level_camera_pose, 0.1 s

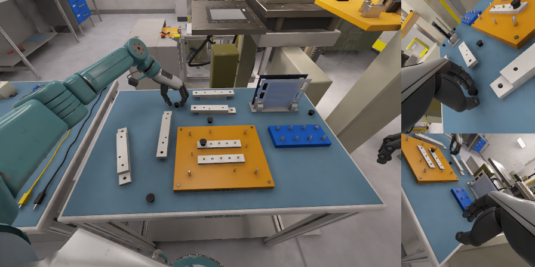R 413 307 167, -1 100 3, -45 -3 89, 35, tips 15 22 124, 24 72 126, 6 72 125. L -100 426 519, 3 100 1, -100 3 -4, 29, tips 14 -25 124, 24 -69 125, 7 -69 125. Base. Head 18 50. Camera 445, 0 77 64, 100 0 0
R603577292499600503455497589035t500500500i500500500m500500500 L475606380503600501400503496029t500500500i500500500m500500500 B500500500 E500500

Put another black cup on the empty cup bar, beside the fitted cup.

R603577292499600503455497589036t500499500 L475606380503600501400503496020t501495500i500504500m500505500
